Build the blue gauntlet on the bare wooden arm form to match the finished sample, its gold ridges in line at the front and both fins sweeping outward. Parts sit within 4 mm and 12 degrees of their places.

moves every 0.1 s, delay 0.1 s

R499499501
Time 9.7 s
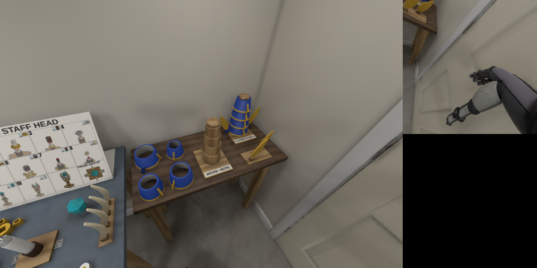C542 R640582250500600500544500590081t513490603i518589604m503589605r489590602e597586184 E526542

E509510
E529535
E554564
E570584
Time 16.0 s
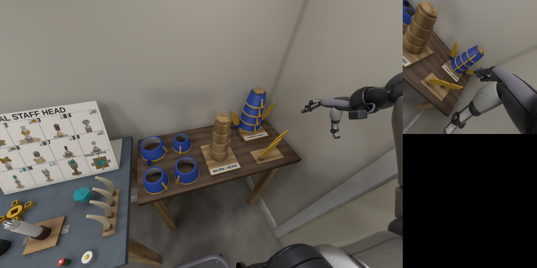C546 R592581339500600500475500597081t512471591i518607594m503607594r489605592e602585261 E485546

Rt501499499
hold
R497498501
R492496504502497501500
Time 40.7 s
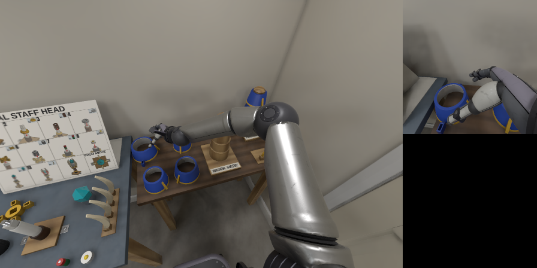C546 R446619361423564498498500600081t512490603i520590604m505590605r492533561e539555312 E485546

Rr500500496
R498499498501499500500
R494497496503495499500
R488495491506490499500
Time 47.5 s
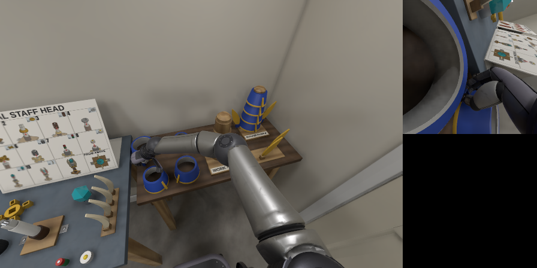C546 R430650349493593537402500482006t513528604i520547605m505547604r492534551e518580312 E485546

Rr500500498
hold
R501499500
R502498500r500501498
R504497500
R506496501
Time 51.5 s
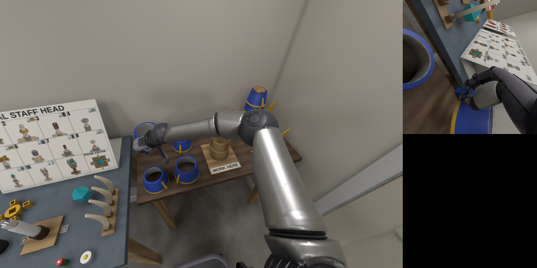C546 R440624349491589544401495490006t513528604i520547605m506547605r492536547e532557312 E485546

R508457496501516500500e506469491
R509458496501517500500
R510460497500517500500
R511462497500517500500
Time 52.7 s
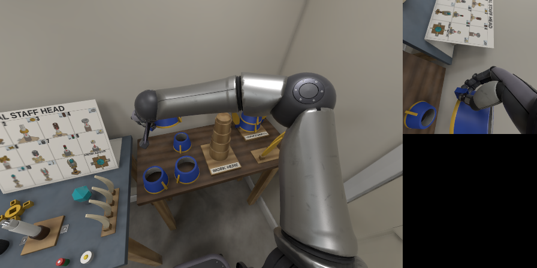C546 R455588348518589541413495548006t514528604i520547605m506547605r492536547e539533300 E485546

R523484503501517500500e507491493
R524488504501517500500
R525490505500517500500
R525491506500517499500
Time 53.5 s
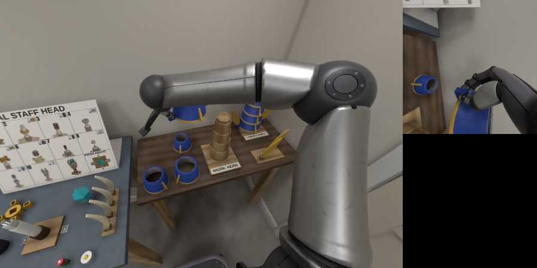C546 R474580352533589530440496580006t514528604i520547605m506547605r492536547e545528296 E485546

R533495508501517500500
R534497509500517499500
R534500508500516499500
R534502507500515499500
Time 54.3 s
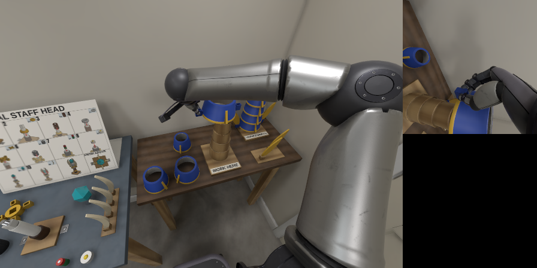C546 R497581357542589517471495596006t514528604i520547605m506547605r492536547e553529294 E485546

R508503501500503499500
hold
hold
R499499499
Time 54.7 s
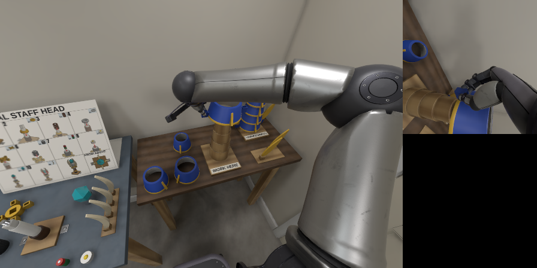C546 R500582358543589515475496597006t514528604i520547605m506547605r492536547e554529294 E485546

Rt505538477
hold
R499504499500499499500
R499509499500498498500
R499517499500497497500
R499522499500496496500
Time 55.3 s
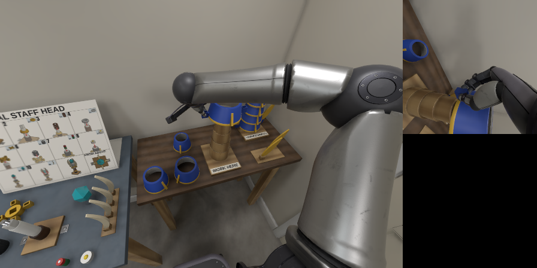C546 R500584358544589516473496596006t513528604i520547605m506547605r492536547e553529294 E485546

R499528499499496496500e498509509
R499533499499497497500
R499536499500498498500
R499538499
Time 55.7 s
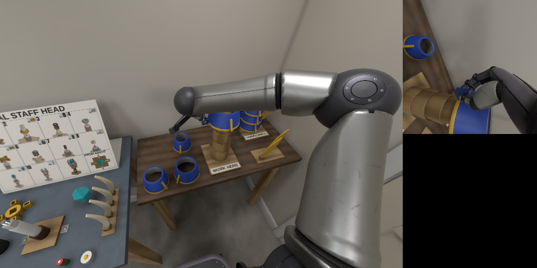C546 R500595358546587517469498595006t513528604i520547605m506547605r492536547e552533298 E485546

R499539498
R500539499e495515512
R500539499
R499539499
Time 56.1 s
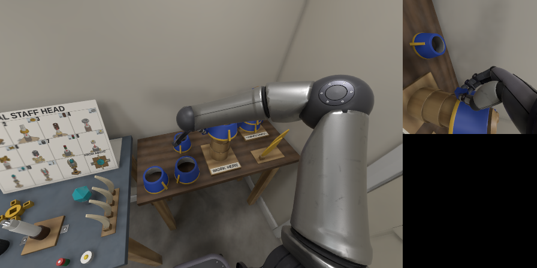C546 R500609358547587517468498595006t513528604i520547605m506547605r492536547e550537302 E485546

R499537499
R499535499
R499530500
R499526500e494515509
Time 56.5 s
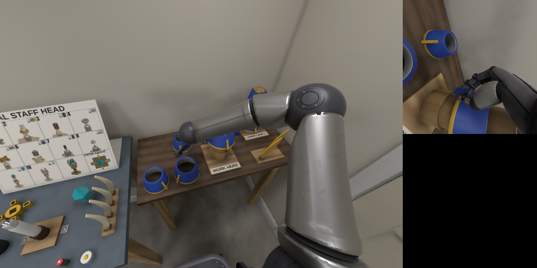C546 R500620358547587517468498595006t513528604i520547605m506547605r492536547e547541305 E485546

R499520499
R499515499
R499508499
R499503499
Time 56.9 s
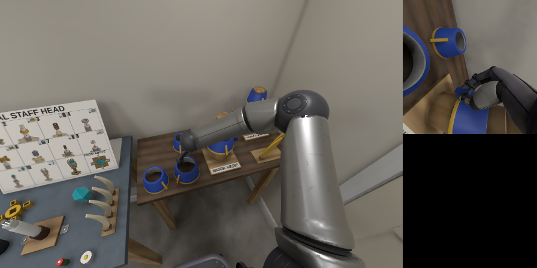C546 R500629358547587517468498595006t513528604i520547605m506547605r492536547e545546307 E485546

hold
hold
hold
R500501499500500499500
R500504498500500498500
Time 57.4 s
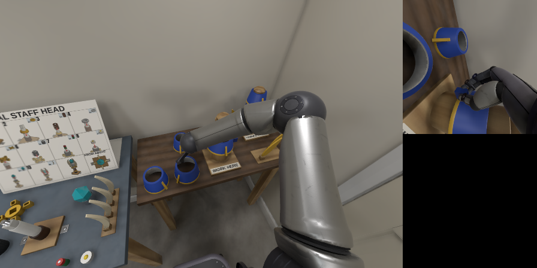C546 R500630358547587518468498595006t513528604i520547605m506547605r492536547e545546308 E485546

R500507498501500497500
R499507498501500497500
R499507499
R500506499
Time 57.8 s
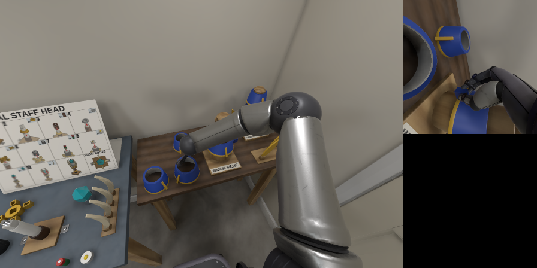C546 R500632357549585518468498595006t513528604i520547605m506547605r492536547e543547308 E485546

R500507499
R500507499
R499508499
R499507499
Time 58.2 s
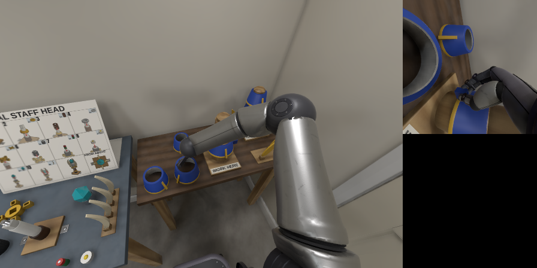C546 R500635358550585518468498595006t513528604i520547605m506547605r492536547e542549309 E485546

hold
hold
hold
hold
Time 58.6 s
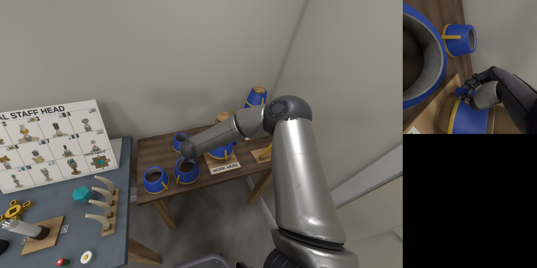C546 R500636358549585518468498595006t513528604i520547605m506547605r492536547e542550310 E485546

R500502499
R500505499
R499510500500501500500
R499512500
R499515500
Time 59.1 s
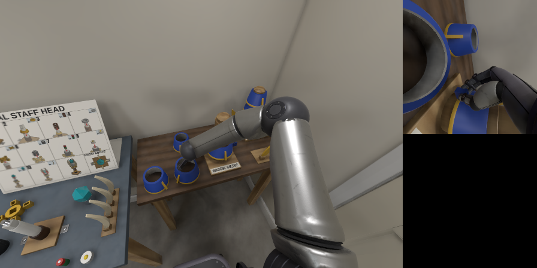C546 R500639358549585518469498595006t513528604i520547605m506547605r492536547e540552310 E485546

R499516500500501500500
R499515500
R499512500e497511504
R499509499501501499500
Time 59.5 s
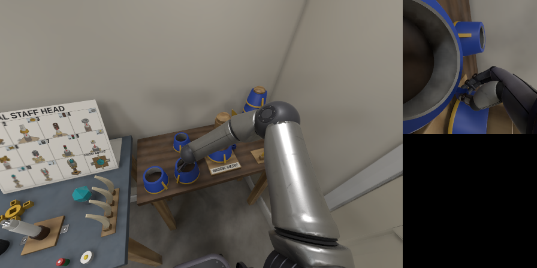C546 R500645358550585517470498595006t513528604i520547605m506547605r492536547e539555312 E485546

R500506499t504538477m498481487
hold
R499501499500500500500
hold
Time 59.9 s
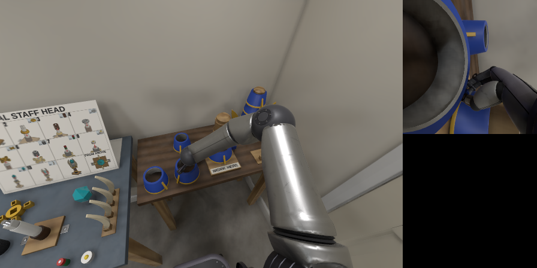C546 R500647358550585517471498596006t512528604i520547605m505547604r492536547e538557312 E485546

hold
Rt502521492i498489496m500490495
Rt501500500i500499500m500499500
Rt500499500i500501500m500501500
Rt500498500i500503500m500503500
R500501499t500498499i500504499m500504499
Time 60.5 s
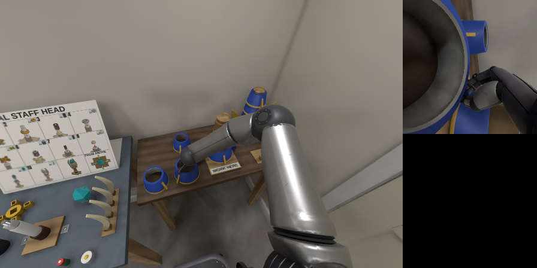C546 R500647358550585517471498596011t512525604i520549606m505549605r492536547e538557312 E485546

Rt500494500i500509500m500508500r500499502
Rt500486500i500516500m499515501r500499504
Rt500489501m500513501r500499504
Rm500509500r500499505
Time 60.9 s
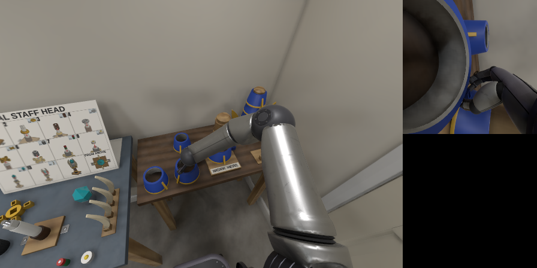C546 R500647358550585517471498596035t512515604i520563606m505562605r492535550e538557312 E485546

Rr500499505
hold
hold
Rr500500501
hold
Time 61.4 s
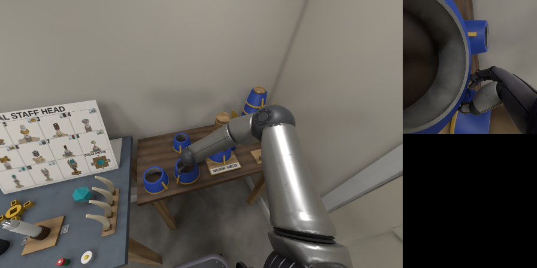C546 R500647358550585517471498596041t512512605i520566605m505565605r492534555e538557312 E485546

hold
R495494498
R491489497
R486481495
R484475493
R484468493
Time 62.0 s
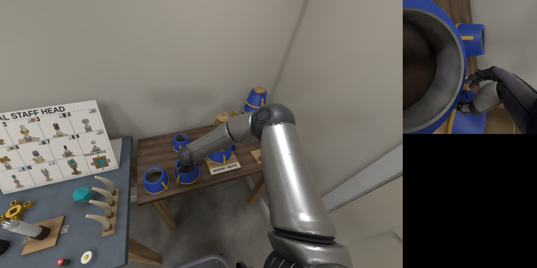C546 R498644357550585517471498596041t512512605i520566605m505565605r492534555e537556312 E485546

R486463494e501481493
R488460495
R490459497
R492460497
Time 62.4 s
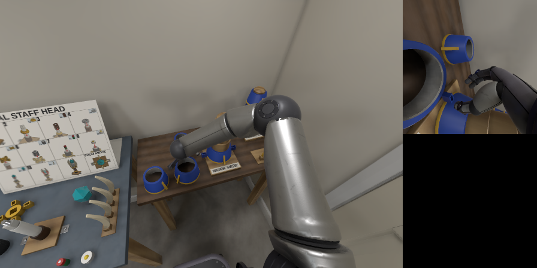C546 R493631355550585517470498596041t512512605i520566605m505565605r492534555e537547309 E485546

R494462498
R495466498
R497471498e506489493
R498478498
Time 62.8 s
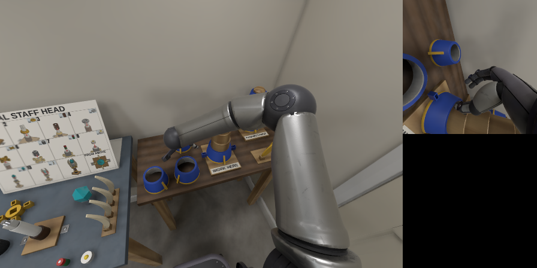C546 R491618355550585517470498596041t512512605i520566605m505565605r492534555e538541306 E485546

R499484499
R499490499
hold
hold
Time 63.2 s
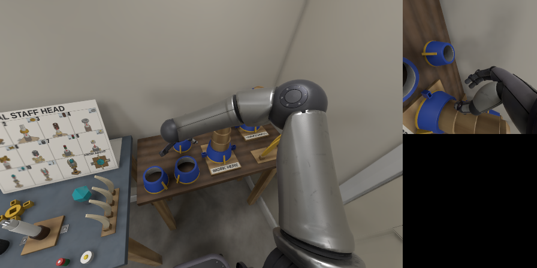C546 R490613355550585517471498596041t512512605i520566605m505565605r492534555e539539305 E485546

hold
B499500500
B490502500
R500499499 B476504500
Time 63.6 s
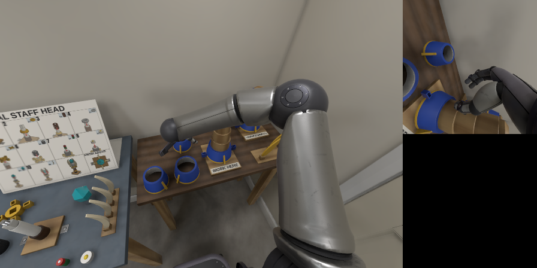C546 R490613354550585517471498596041t512512605i520566605m505565605r492534555e540539303 E485546

B463506500
B458507500
B463506500
B478504500
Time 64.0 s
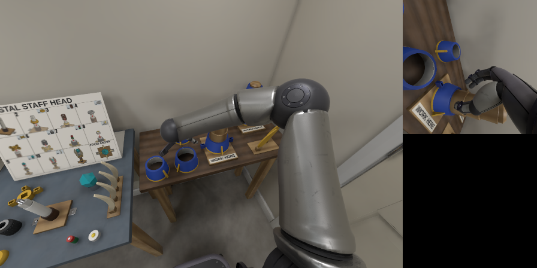C545 R490612355550585518471498596041t512512605i520566605m505565605r492534555e539539306 E485546

hold
hold
hold
hold
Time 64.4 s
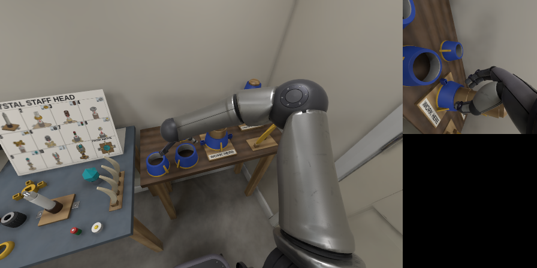C546 R491613355550585517471498596041t512512605i520566605m505565605r492534555e540539303 E485546

hold
hold
hold
hold
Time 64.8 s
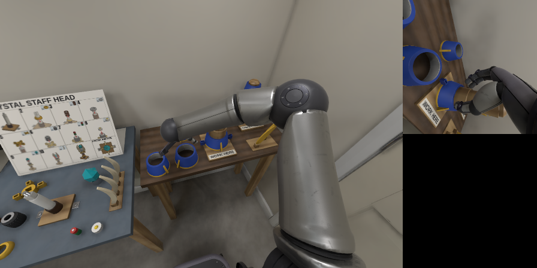C546 R490612355550585517471498596041t512512605i520566605m505565605r492534555e540539304 E485546

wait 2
Rt501499500i500502500m500501500
Rt500489500i500514498m500508500r500500505
Rt500473496i499530493m500519498r499508525
Rt499465490i498536488m499534492r497540541
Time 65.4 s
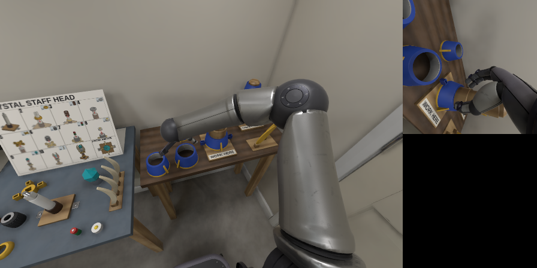C546 R490612355550585517471498596045t512510605i520569605m505567605r492534556e540539304 E485546

Rt500467484i497531486m498537486r498564532
Rt499480488r499565510
Rt501491493
Rt501497496
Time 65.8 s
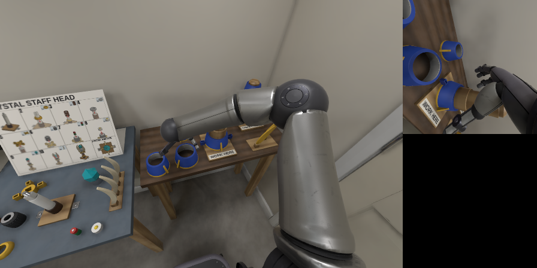C546 R490612355550585517471498596081t512471591i517609591m504608592r489597595e540539304 E485546

Ri500501499m500502499r500510495
Rt489507505
Rt488516511
Rt490520512
